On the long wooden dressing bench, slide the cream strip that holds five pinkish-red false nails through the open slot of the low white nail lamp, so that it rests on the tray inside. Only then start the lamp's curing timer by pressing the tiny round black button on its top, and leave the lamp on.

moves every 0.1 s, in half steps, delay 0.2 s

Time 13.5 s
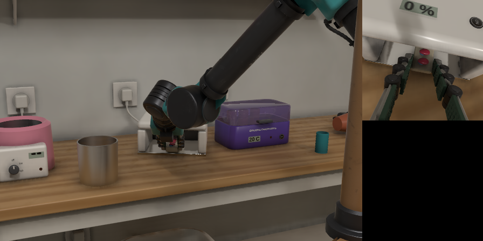C513 R497590558507564576600500491035

R502502504
R501500498500500500517
hold
hold
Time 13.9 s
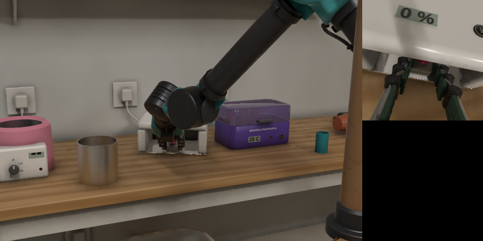C513 R497591561507564576600500491035

hold
hold
hold
hold
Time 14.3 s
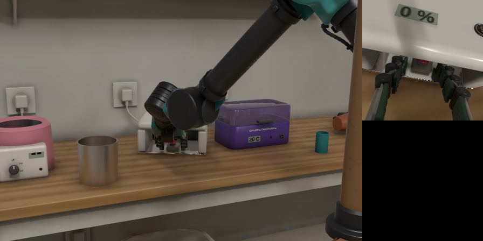C513 R497591561507564576600500491052

hold
hold
hold
R500496497
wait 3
R501484477
R501470456496500502500
R509448444489500501500
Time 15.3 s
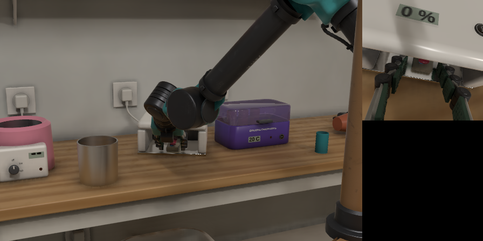C513 R497591560507564576600500491052

R516430448482500503460
R523416461475500502460
R531410482469500502460
R538418517466500503500
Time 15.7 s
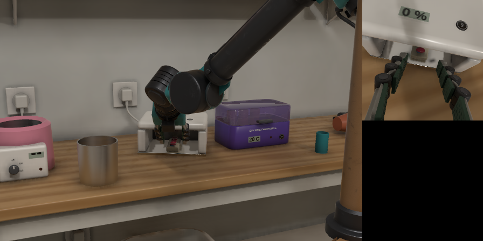C513 R499580549506572569600500491052

R540432545466500505500
R538454567468500504460
R532474573470500504466
R520496562476500503500
